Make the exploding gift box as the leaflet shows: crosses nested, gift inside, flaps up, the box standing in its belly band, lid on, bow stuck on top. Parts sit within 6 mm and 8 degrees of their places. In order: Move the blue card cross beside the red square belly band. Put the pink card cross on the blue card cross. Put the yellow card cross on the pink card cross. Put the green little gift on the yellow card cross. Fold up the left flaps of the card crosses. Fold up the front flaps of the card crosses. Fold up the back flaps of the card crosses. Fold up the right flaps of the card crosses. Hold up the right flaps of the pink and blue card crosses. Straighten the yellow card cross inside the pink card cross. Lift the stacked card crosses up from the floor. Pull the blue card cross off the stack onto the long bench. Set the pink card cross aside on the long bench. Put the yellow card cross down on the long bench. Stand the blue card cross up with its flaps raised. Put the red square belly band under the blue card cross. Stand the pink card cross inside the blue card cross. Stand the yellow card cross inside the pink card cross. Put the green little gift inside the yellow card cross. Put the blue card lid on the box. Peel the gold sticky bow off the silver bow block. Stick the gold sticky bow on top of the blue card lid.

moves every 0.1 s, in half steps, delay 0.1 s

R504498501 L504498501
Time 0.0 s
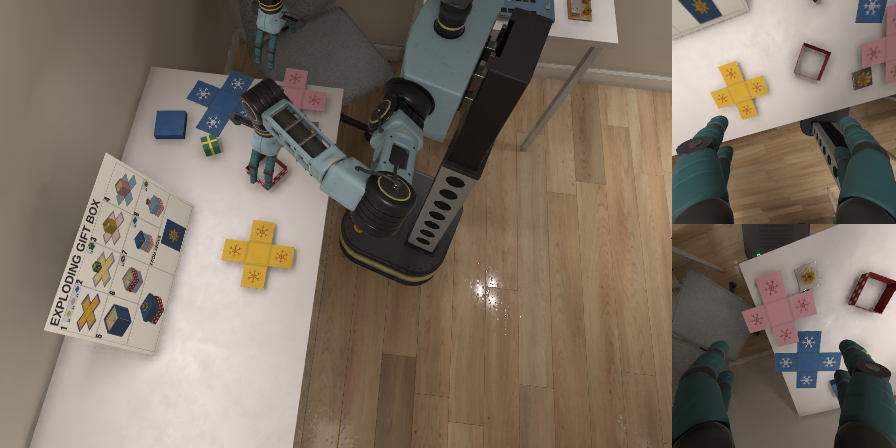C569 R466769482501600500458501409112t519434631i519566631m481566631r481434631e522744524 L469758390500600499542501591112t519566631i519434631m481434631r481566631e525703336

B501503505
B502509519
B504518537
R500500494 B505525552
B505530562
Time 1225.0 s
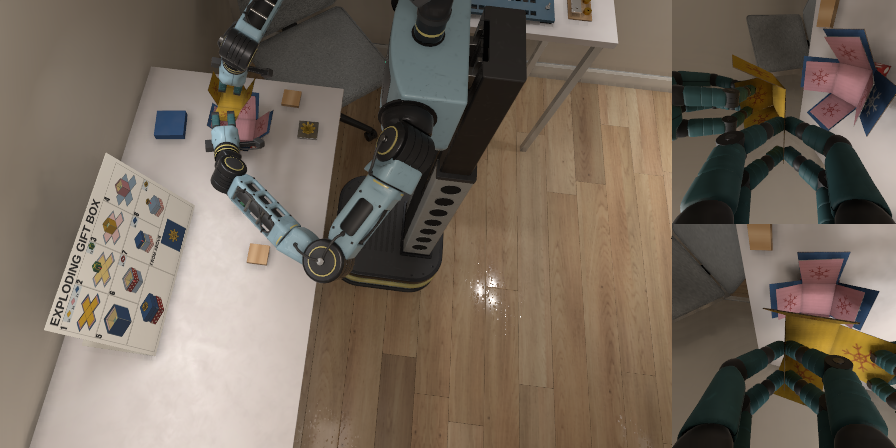C569 R437771454474591533489531406000t518495630i519507630m481506630r481495630e487722504 L434778428481537591496592462000t519506630i519495630m481494630r481505630e501755327

hold
R503498504494500501500 L505496503494500501500
R503498506490500501500e502498518 L505494503490500501500
R504498512484500502500 L505488505482500502500
R504496516478500503500 L503486510476500503500
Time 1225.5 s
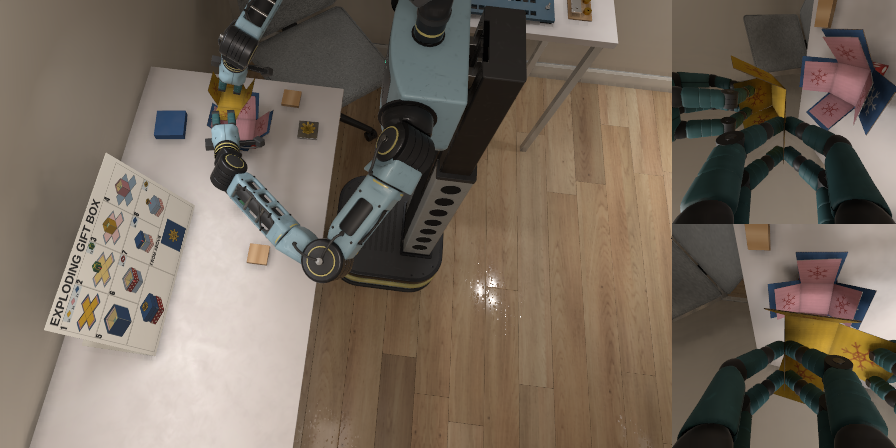C569 R437771454474592530489528405000t518495630i519506630m481506630r481495630e488722505 L434778428481539590496591459000t519506630i519495630m481494630r481505630e501754327

R506496517474500504500 L504484512472500504500
R504496518472500504500 L504486512470500504500
R504496518472500502500 L503486510468500504500
R504498518472500502500 L503486510468500504500
R504498516472500504500 L503486510470500504500
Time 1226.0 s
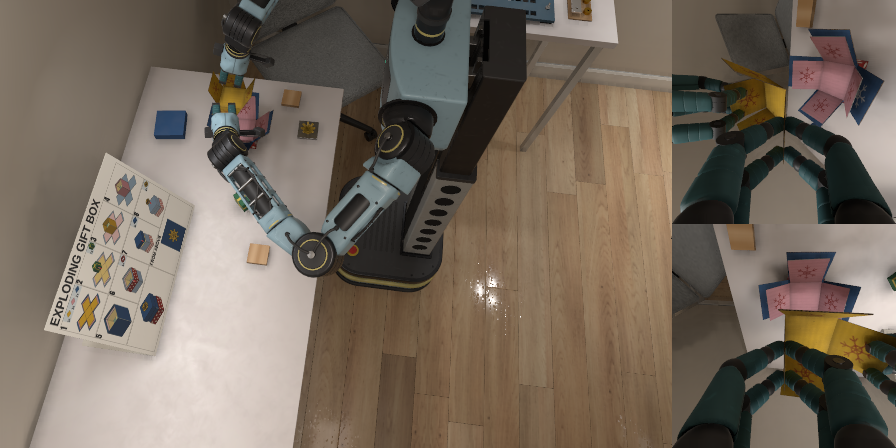C569 R438770457472595513489510401000t518495630i519506630m481506630r481495630e491724515 L435776430480556580494581442000t519506630i519495630m481494630r481505630e496749328

R504498516472500504500 L504486512470500504500e466474521
R504500516474500504500 L504484512470500504500
R504500518474500502500 L504486512468500504500
R504502518474500502500 L504486512468500502500
R504502518472500504500 L504486514470500504500
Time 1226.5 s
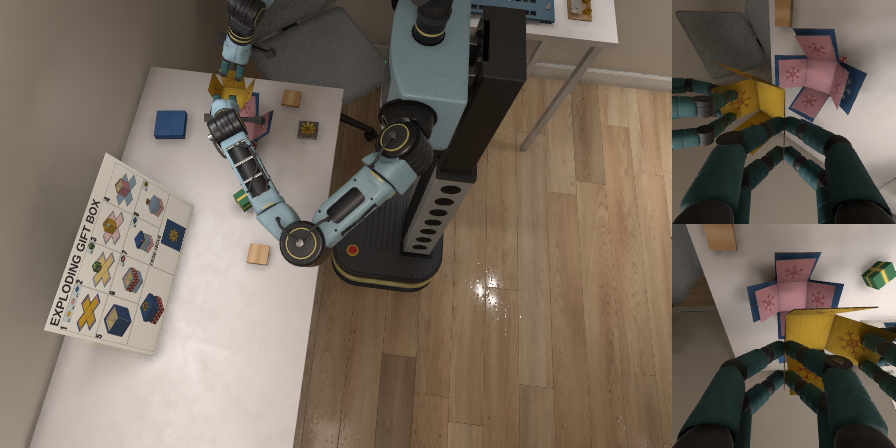C569 R438771460470595495488491401000t518495630i519506630m481506630r481495630e495727525 L435773432478571567492567426000t519506630i519495630m481494630r481505630e490744332

R504502516472500504500 L504488516470498504500
R504502516472500504500 L504488516470500504500
R504502516472500502500 L504490516468500504500
R504502516472500504500 L504492516468500502500
R504504514472500504500 L504492516468500504500
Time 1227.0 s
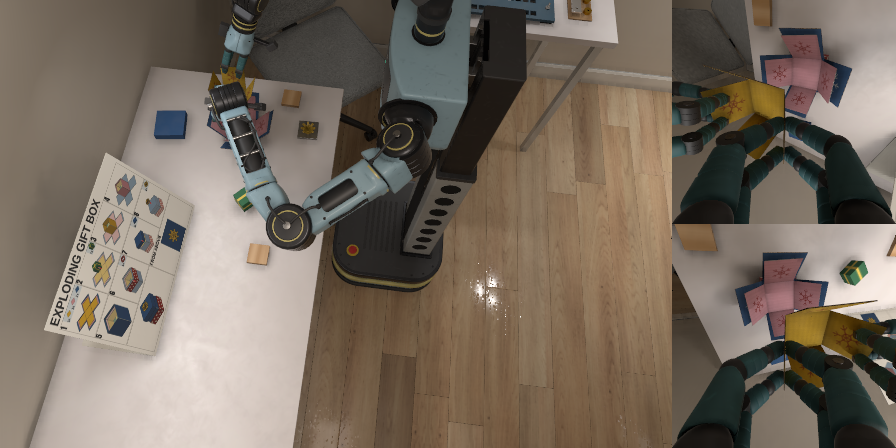C569 R438771462468592476489472405000t518495630i519506630m481506630r481495630e502731534 L435772434476583550490549414000t519506630i519495630m481494630r481506630e483740339

R504504514474500504500 L504492516470500504500
R504504514474500504500 L504492516470500504500
R506506513472500504500e534512530 L504494516470500504500
R506506513472500504500 L504496516470500504500
R504506514472500504500 L504496518470500504500t499490495i501517490m501521487r501479487
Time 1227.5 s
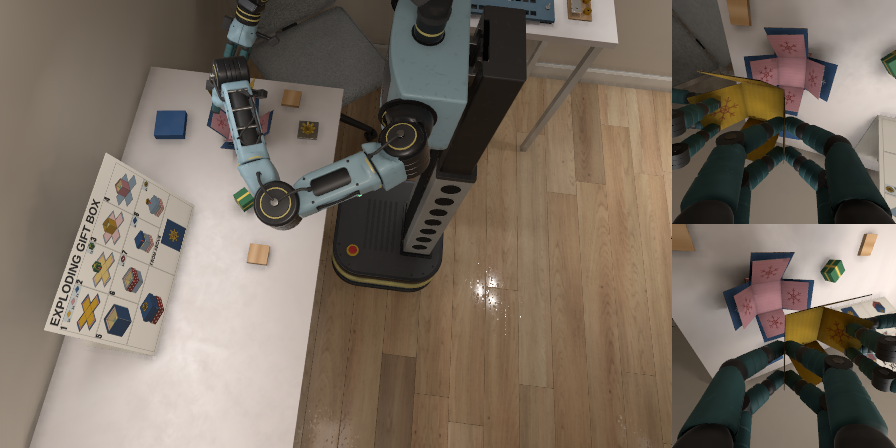C569 R439772465465585460489454412000t518495630i519506630m481506630r481495630e510735541 L435771437474591531489530405000t519506630i519495630m481494630r481506630e477736349

R504506512472500504500 L504494516470498504500
R504508512472500504500 L504494516468498504500
R503508510472500504500 L506496515468500504500
R503508510472500504500 L506498515470500504500
R503508510474500504500 L504500516470500504500e488472562
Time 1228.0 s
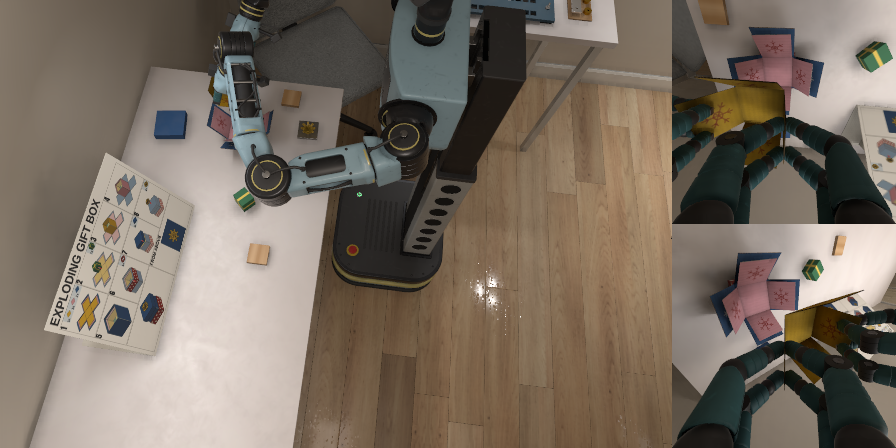C569 R439774467463574444491437423000t518495630i519506630m481506630r481495630e517738546 L436770440472595511489508401000t518506630i519495630m481494630r481506630e472731361

R503508510474500504500 L504500516470500504500
R503510508474500504500 L504500516470500504500
R503512508472500504500 L504502516470500504500i501517491m501521487r501479487
R503512506474500504500 L504502514472500504500
R505510503476500503500 L504502512476500503500
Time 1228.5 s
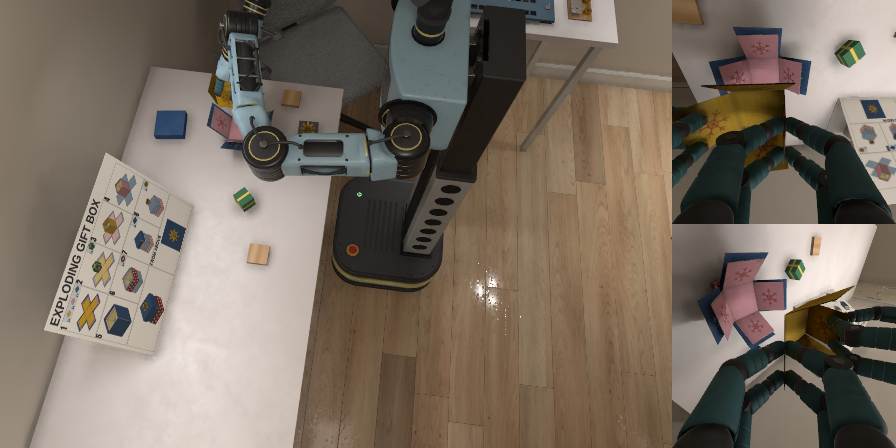C569 R439776469462562431492424436000t518495630i519506630m481506630r481495630e523742549 L436770443469595491489487401000t518506630i519495630m481494630r481506630e470726374

R503506504482500502500 L503500510480500503500
R502504502488500502500 L503500506486500502500
R502502500492500501500
hold
L502498498
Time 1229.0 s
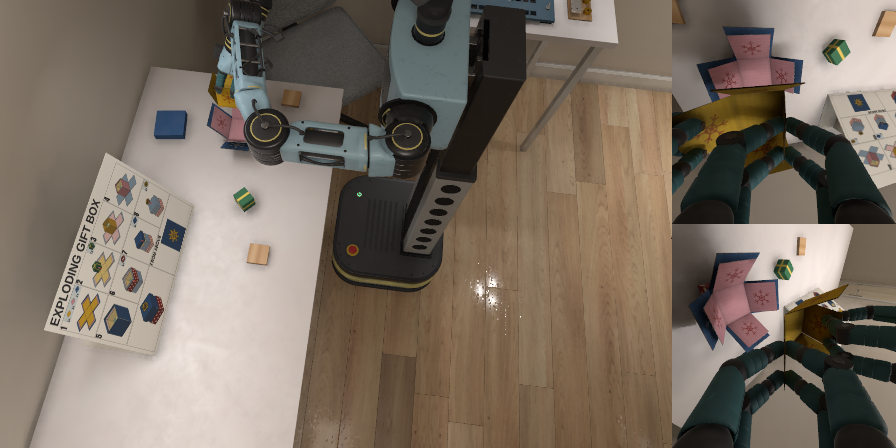C569 R439777470461553425493417445000t518495630i519506630m481506630r481495630e527745550 L436771445468593480489475404000t518506630i519495630m481494630r481506630e471725382

hold
hold
hold
hold
R503498494 L501500494
hold
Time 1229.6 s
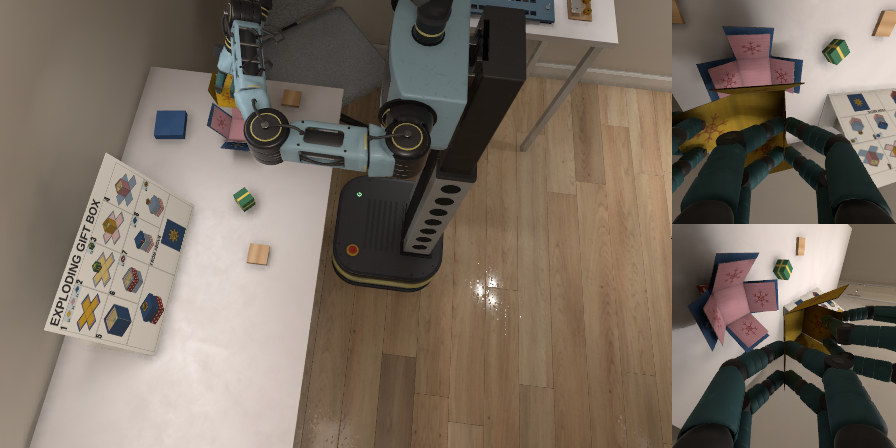C569 R439777470461553425493417445000t518495630i519506630m481506630r481495630e527745550 L436771445468593480489475404000t518506630i519495630m481494630r481506630e471724382

hold
hold
R501498496
hold
hold
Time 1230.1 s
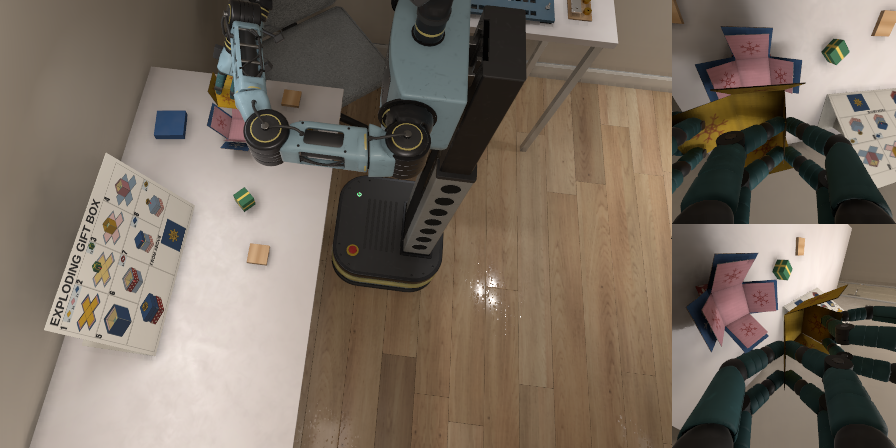C569 R439777469461553425493417445000t518495630i519506630m481506630r481495630e527745550 L436771445468593480489475404000t518507630i519495630m481494630r481505630e471725382

hold
R503496495506498499500 L501498496502500500500
R503494495510498499500 L501498494506500499500
R503490492518498498500 L501496490514500498500
R502488488524500497500 L500496488518500500500
R502486486530500496500 L500496484522500499500
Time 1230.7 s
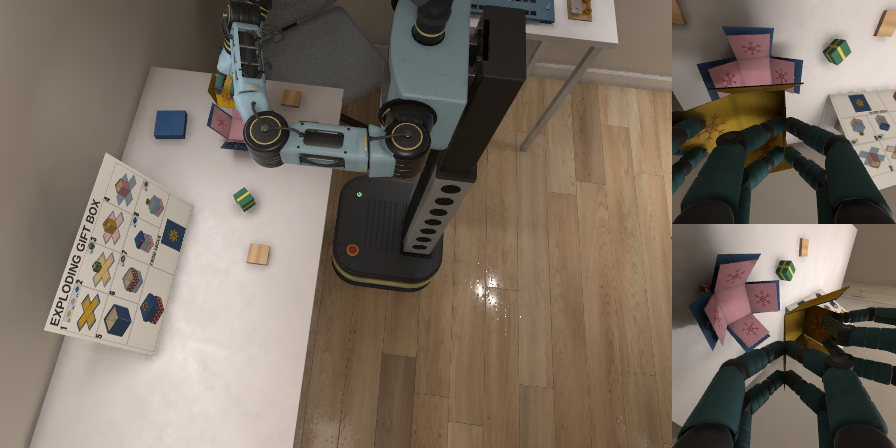C569 R439777469462557427493419441000t518495630i519506630m481506630r481495630e525744549 L436770444469593482489478403000t518507630i519495630m481494630r481505630e471725380

R502486488532500496500 L502496484522498497500t500489495i501516492
R500486488532500498500 L500496484522500497500
R500486488530500498500e463474483 L500496486522500497500
R500486486530500498500 L500498486522500497500
R500488486530500496500 L500498486522500497500
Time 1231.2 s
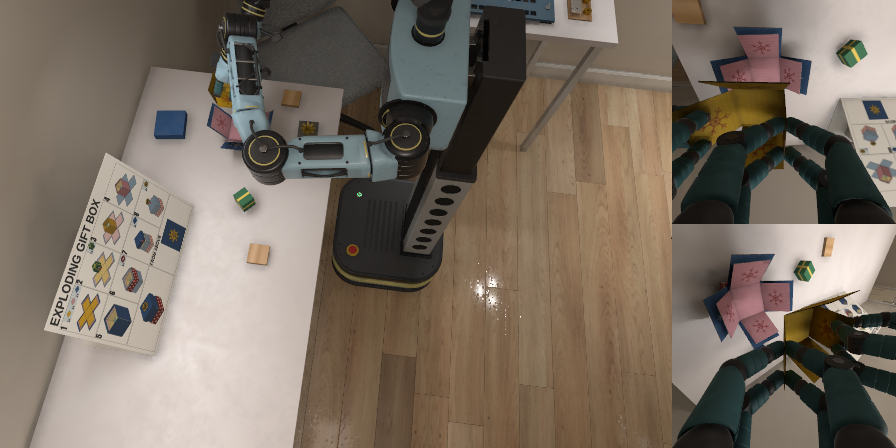C569 R439775467463571440491434426000t518495630i519506630m481506630r481495630e519740547 L436770442470595497489493401000t518507630i519495630m481494630r481505630e471727371

R500490484532500496500 L500500484522500497500
R500490484532500496500 L500500484522500499500
R500490484532500498500 L500500484522500499500
R500490484532500498500 L500500486522500497500
R502490484530500496500 L502500486522500497500
